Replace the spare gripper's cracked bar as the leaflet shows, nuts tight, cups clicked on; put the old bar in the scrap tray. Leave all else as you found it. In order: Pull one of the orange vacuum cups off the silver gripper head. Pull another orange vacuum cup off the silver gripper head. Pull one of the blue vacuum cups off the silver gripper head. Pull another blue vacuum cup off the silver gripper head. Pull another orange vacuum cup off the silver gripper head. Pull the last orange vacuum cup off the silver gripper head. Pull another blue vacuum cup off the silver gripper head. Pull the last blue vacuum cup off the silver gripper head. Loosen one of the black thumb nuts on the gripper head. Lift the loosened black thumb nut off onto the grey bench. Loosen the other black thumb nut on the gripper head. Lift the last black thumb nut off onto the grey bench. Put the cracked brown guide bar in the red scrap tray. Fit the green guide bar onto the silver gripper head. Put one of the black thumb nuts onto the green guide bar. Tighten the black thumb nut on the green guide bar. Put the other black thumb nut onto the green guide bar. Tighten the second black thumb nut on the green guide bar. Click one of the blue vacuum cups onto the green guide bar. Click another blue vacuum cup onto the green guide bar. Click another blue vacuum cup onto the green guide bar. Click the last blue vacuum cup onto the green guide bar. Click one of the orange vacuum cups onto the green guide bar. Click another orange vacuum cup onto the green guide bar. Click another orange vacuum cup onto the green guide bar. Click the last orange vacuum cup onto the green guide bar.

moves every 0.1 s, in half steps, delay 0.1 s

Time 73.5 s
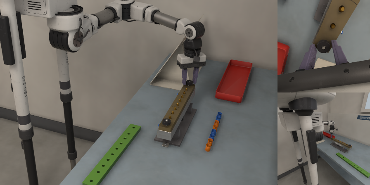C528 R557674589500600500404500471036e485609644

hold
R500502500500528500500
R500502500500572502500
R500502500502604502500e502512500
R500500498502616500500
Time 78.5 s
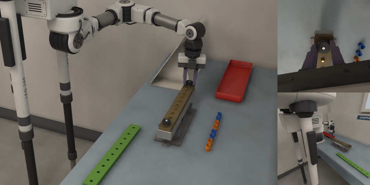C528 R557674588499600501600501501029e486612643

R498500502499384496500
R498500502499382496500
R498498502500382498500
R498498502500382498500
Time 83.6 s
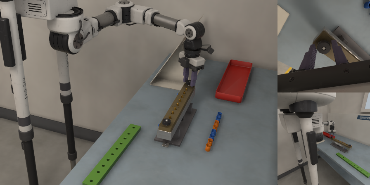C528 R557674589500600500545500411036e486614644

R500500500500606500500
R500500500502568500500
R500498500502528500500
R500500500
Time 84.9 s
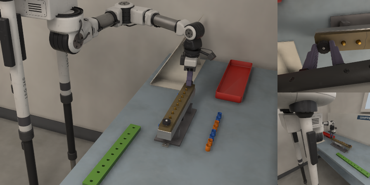C528 R557674589500600501483501402027e486615644

R500500500498384500500
R500500500498382498500
R500500500498384498500e496504503
R500500500498384498500
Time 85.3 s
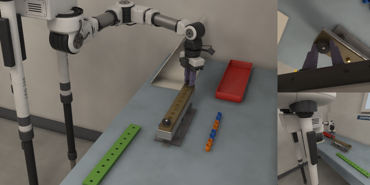C528 R557674588499600501554501416027e486613643

R500500502500382498500
R500500502499382496500
R500498502499382496500
R500498502499382496500
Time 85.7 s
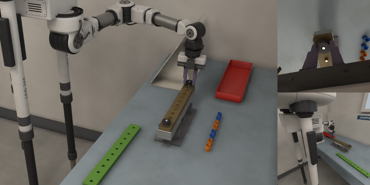C528 R557674588499600500598501481027e486613643

R500498502499382496500
R498498502499384496500
R498498502502384498500
R498498502502382498500
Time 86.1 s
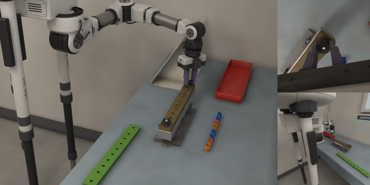C528 R557674588499600500582501558027e486611643

R498498502502382498500e500498500
R498498502502382498500
R498498500502384498500
R498498500502384498500
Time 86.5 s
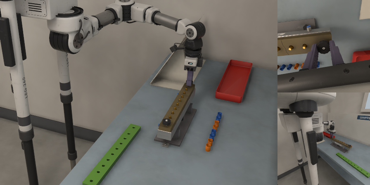C528 R557674588499600499515501599027e486611643

R498498500502384498500
R498498500502382498500
R498498500500382498500
R498498500500382498500
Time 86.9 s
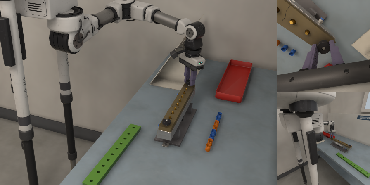C528 R557674589500600500439500579027e486608643

R498498500500384498500
R500498500500384500500
R500498500500384500500
R500496500500410500500
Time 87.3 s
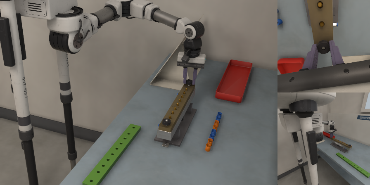C528 R557674589500600500401500511027e485605643

R500492500500454500500
R500492500
hold
hold
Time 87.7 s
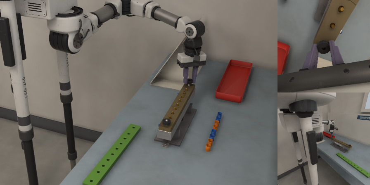C528 R557673589500600500404500471027e485603642

R500496500
R505480497
R517464494
R546466485500510498500
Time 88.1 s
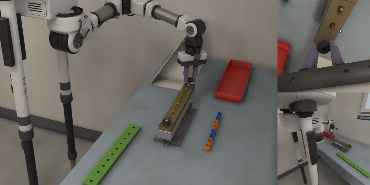C528 R557670589499600501404499471027e486602642

R575480477500522500500
R594496471500536500500
R602504469500548500500
R600520470500554498500
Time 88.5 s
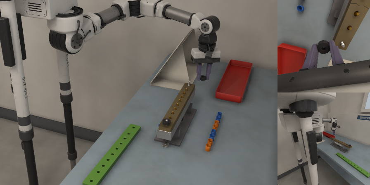C528 R572667584499600500401499488027e495602634

R592540471502556498500
R577566478502554498500
R558584484502550498500
R535596491500534500500
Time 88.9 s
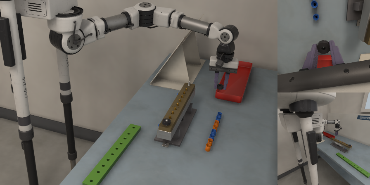C528 R589676578499600500403499526027e508609620

R519596494
R508586498
R502572502
R500556500
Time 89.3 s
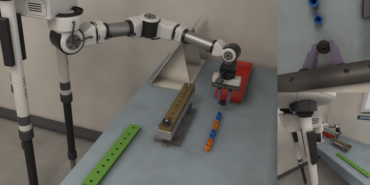C528 R593694577499600500407499536027e513619615

R498542500
R500522500
hold
R500502500
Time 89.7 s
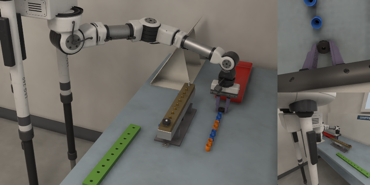C528 R593701577499600500407499536027e513624614

hold
hold
R500502500500500500517
hold
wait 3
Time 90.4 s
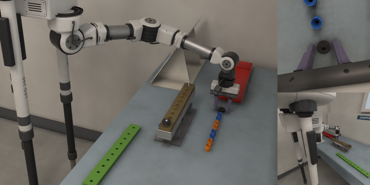C528 R593701577499600500407499536044e513624614

hold
R500484500
R500456500
R498424498
R495400497e492456512
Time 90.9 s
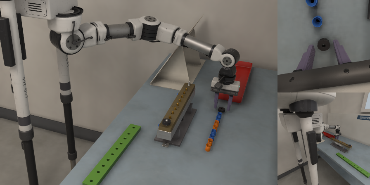C528 R593696577499600500407500536044e513622614

R487390488
R476390474500504500500
R466408464500530500500
R461434459500572500500
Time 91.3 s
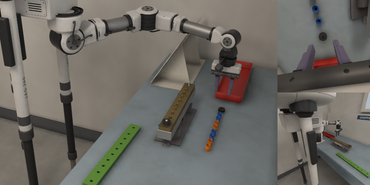C528 R590675574500600500407500538044e511612617

R459462457500606502500
R456478454500620502500
R453488450502620502500
R453494450502620502500
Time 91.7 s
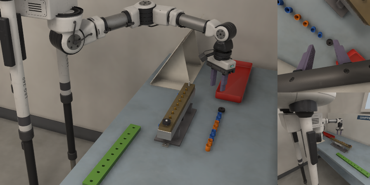C528 R581667565500600500455500589044e509607619

R453498450500622502500
R453500450500622502500
R451500451500620502500
R451500451500620502500
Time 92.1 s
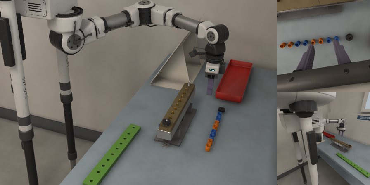C528 R571666555500600501536499593044e508607620

R451502451500620502500e504514497
R451502451500622502500e505514495
R451502449500622502500e507512493
R453500448500622502500e508510490
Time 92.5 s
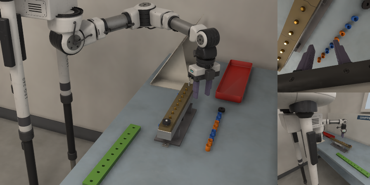C528 R561666546500600501593500536044e509609619

R453500448500620502500
R453500450500620502500
R451500451500620502500
R451500451500622500500
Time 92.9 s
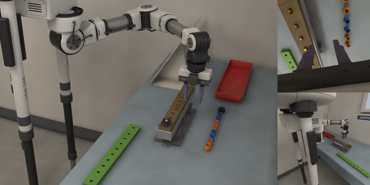C528 R552666536500600500589500455044e511610617

R451500451500622500500
R453500450500620502500
R453500448500620502500
R453500450500620500500e516514470
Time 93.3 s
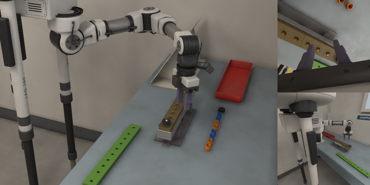C528 R542666526500600500527500404044e513612612

R451502451500622500500e518516466
R451504451502622500500
R454512454502614500500
R461526459500604500500
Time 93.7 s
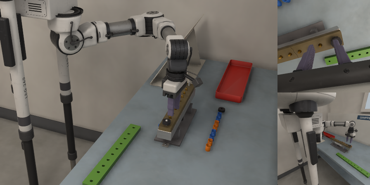C528 R532667516500600500446500416044e517614606

R474540473500576502500
R487544486500540502500
R495536497
hold
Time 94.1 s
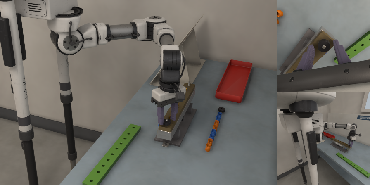C528 R528674512499600500415500447044e519618601

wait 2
R500500500
R500500500500500500460
R500500500500500500460
R500500500500500500460
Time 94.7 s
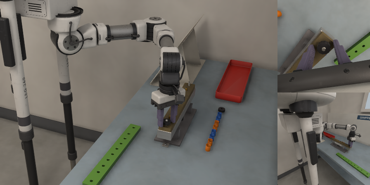C528 R528675512499600500415500447044e519619601

R500500500500500500465
hold
hold
R500500500500492500500
R500500500500454500500
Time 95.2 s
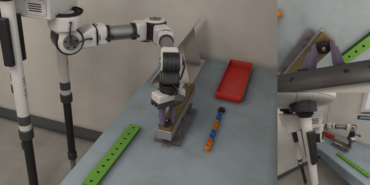C528 R528675512500600500415500447028e519619602

R500500500500414498500e500504502
R500500500500388498500
R500500500500384500500
R500500500500382500500
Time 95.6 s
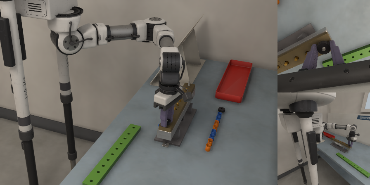C528 R528675512500600500450500413028e519619602

R500500500498382500500
R500500500498382498500
R500500500498384498500
R500500500498384498500e499504504
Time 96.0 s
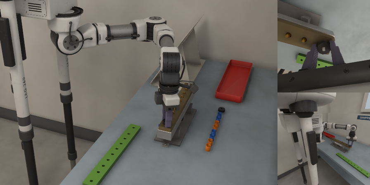C528 R528675512500600501528501404028e519618601

R500500500498384500500
R500498500498382498500
R502498500498382498500
R502498500498382498500
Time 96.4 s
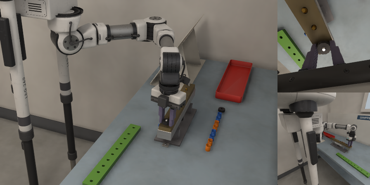C528 R528675512500600501588501453028e519618601

R502498500498384498500
R502498500498382498500e499504504
R502498500498382498500
R502498500498382498500
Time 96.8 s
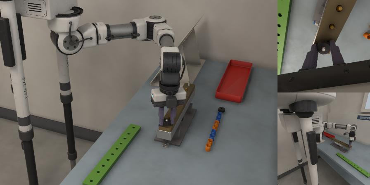C528 R528675512499600501595501532028e519618601

R502498500500384498500
R502498500500384498500
R502498500500382498500
R502498500500382498500
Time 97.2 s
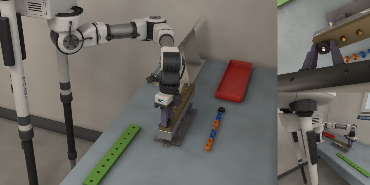C528 R528675512499600500543500590028e519617602

R502498500500382498500
R502498500500384498500e500500500
R502498500500384498500
R502498500500382498500
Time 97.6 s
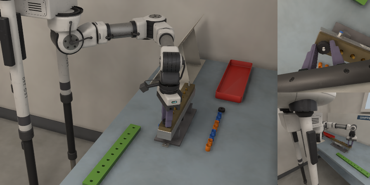C528 R528675512499600500464500593028e519616602

R502498500500390498500
R502498500500428498500
R502498500500470498500
R502498500500494498500
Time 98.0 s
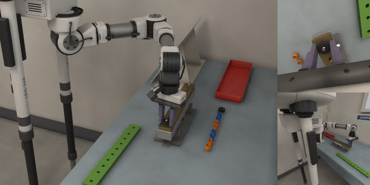C528 R528675512499600500413499549028e519616601

hold
hold
R502498500500500498514
R502498500500500498509
hold
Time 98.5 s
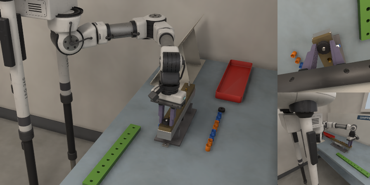C528 R528675512499600500411499546028e519616601

hold
hold
hold
R500500502500526500500
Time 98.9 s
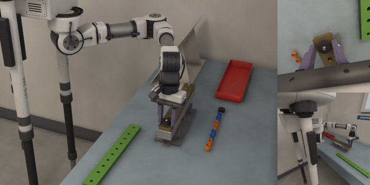C528 R528675512500600500411500546037e519615601

R500502500500568500500
R500502500500602500500e500510500
R500502500502614500500
R500500500502616500500
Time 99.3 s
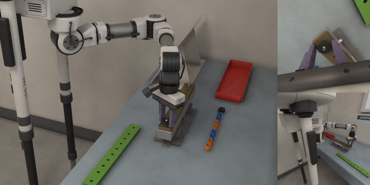C528 R528675512500600500443500582037e519616602

R498500500502618500500
R498500500500618502500
R500500500500616502500e500508500
R502500500500616500500
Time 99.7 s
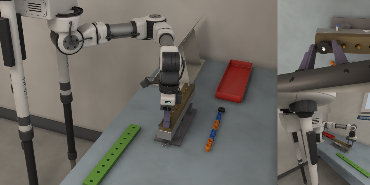C528 R528675512500600500520500598037e519616602

R500500500502618500500
R500500500502618500500
R500500500502616500500e500508502
R500500500500616500500
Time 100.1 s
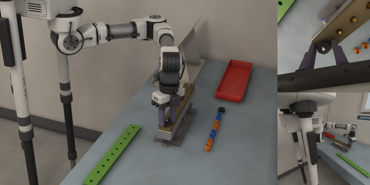C528 R528675512500600500585500553037e519617601

R500500500500618500500
R500502500502618500500
R500500500502616500500
R500500500502616502500e500508502
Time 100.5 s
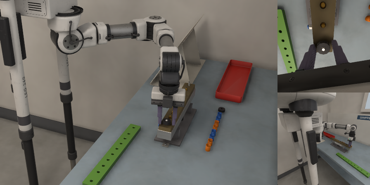C528 R528675512500600500597500476037e519618602

R500500500500616502500
R500500500500618500500
R500500500500618500500
R500500500502618500500
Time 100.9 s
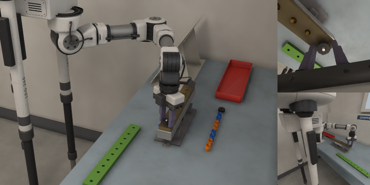C528 R528675512500600500550500413037e519619602

R500500500502616500500
R500500500502616500500e501504496
R500500500502616500500
R500500500502618500500
